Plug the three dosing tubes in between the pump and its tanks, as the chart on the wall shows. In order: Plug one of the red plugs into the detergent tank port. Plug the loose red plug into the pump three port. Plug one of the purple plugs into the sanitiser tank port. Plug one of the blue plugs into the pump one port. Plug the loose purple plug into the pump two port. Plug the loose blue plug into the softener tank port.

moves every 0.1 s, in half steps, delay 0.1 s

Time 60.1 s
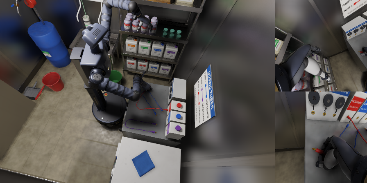C560 R543830454527591531576500435014t517526606i517568607m506543574r490540566l479539560e503753383 L523698522500600500400500501096t515512623i521394624m504394625r487393622l472396602e441670576

Rt501502500i501495500
hold
Rt500502500i501495500
Rt500503500i500495500
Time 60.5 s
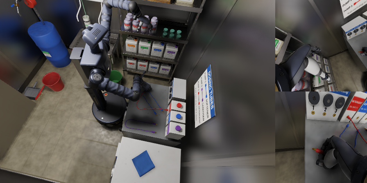C560 R543830454527591531576500435007t518530606i518562608m506543574r490540566l479539560e503753383 L523698522500600500400500501096t515512623i521394624m504394625r487393622l472396602e441670576

Ri500495500
Rt500499500i500499500
Rt501509495i502491494m500500498r500501499l500500498
Rt502518489i504484488m500500497r500500497
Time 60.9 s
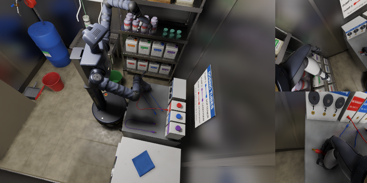C560 R543830454527591531576500435004t518532607i518558608m506543574r490540566l479539560e503753383 L523698522500600500400500501096t515512623i521394624m504394625r487393622l472396602e441670576

Rt503523486i505480485m500500497l501500497
Rm500500497r500500497
R498498501t503523486i505478485m500500497r500500497l501500497
Rm500500497r500500497
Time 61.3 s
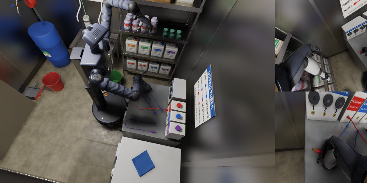C560 R543830454527591531576500435002t518534606i518558607m506543571r490540563l479539557e503753383 L523698522500600500400500501096t515512623i521394624m504394625r487393622l472396602e441670576

R500496500m500500497r500500497l500500498
R502484499500502500500t503523485i505478483m500500497r500500497l500500498
R504466494501506502500
R504450485502512504500m500500497r500501498l500501498
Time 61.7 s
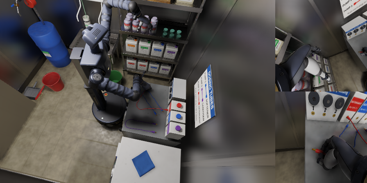C560 R543828454527591530575500434001t518534606i518558608m506543567r491540559l479539554e503752383 L523698522500600500400500501096t515512623i521394624m504394625r487393622l472396602e441670576

R507440475504520505500e506470480
R514444463508526508500e503470472
R521454454510530509500m500501498r499501499l500501499e498476466
R529470446513536510500
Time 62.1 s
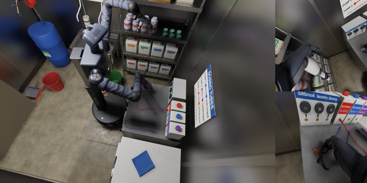C560 R545816448528591530565505424001t518534606i519558608m507543564r491541558l479540552e504747378 L523698522500600500400500501096t515512623i521394624m504394625r487393622l472396602e441670576

R535482441513540510500
R539490439513542510500m500501500r500501499l500501499
R539498439512544508500
R539506439511548504500e495502489
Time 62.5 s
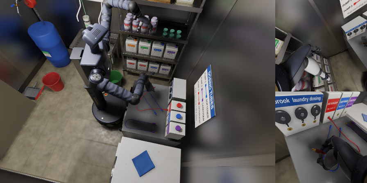C560 R553811436530590530540517410002t518534606i519558608m506544563r490541557l478541551e502745371 L523698522500600500400500501096t515512623i521394624m504394625r487393622l472396602e441670576

R540510441510550502500
R542514442507548501500
R541520445504544500500
R545522452504536500500
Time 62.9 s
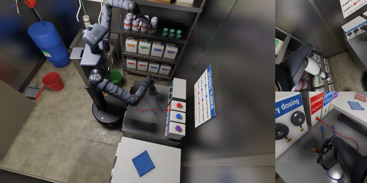C560 R562813422538589525504525403002t518534606i519558608m506545563r490542556l478542551e501747370 L523698522500600500400500501096t515512623i521394624m504394625r487393622l472396602e441670575

R544520461503528501500
R533520475500518500500
R521516489501508497500
R511506495
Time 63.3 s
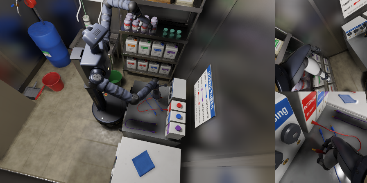C560 R571818413542589518482527405002t518534606i519558608m506545563r490542556l478542551e502750375 L523698522500600500400500501096t515512623i521394624m504394625r487393622l472396602e441670575

R504500498500500500500
hold
hold
R513498499500502500500
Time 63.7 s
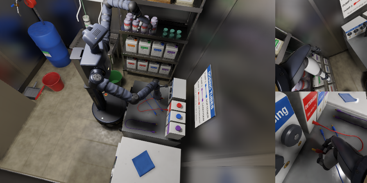C560 R573819413543589517481527406002t518534606i519558608m506545563r490542556l478542551e502750375 L523698522500600500400500501096t515512623i521394624m504394625r487393622l472396602e441670575

R527498497500504500500
R537500495500506500500e512492532
R542502490500506500500e515492539
R539502489
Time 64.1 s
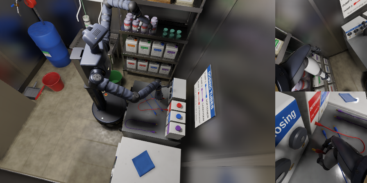C560 R578819412543589516479527406002t518534606i519558608m506545563r490542556l478542551e504750380 L523698522500600500400500501096t515512623i521394624m504394625r487393622l472396602e441670575

R533500490
R524498494499500498500
R515498495
R512498497
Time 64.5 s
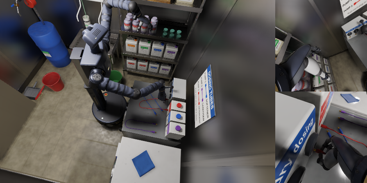C560 R586819410543589516477527407002t518534606i519558608m506545563r490542556l478542551e505749386 L523698522500600500400500501096t515512623i521394624m504394625r487393622l472396602e441670576

R510500498
R506500499
hold
hold
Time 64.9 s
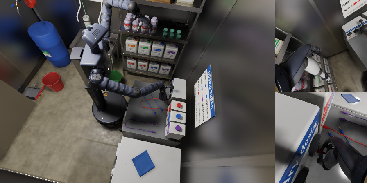C560 R587819410544589515478527406002t518535606i519558608m506545563r490542556l478542551e506749388 L523698522500600500400500501096t515512623i521394624m504394625r487393622l472396602e441670576

R509500496
R514500496499502498500
R514500496499502494500
R517498495499502492500
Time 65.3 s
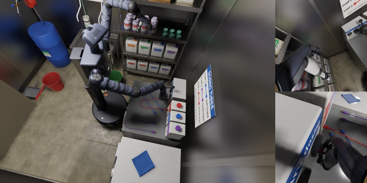C560 R588819410545588515477527407002t517535606i519558608m506545563r490542556l478542551e506749390 L523698522500600500400500501096t515512623i521394624m504394625r487393622l472396602e441670576

R521498493499502492500
R524500494499502494500
R520500496
R521500493499500498500
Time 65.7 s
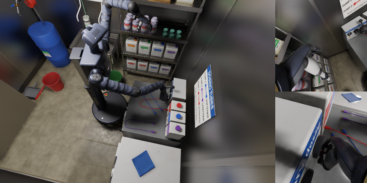C560 R590819409549586514477528407002t515535605i518558608m506545563r490542556l478542551e506750391 L522698522500600500400500501096t515512623i521394624m504394625r487393622l472396602e441670576

hold
R519500494
hold
hold
R509500496
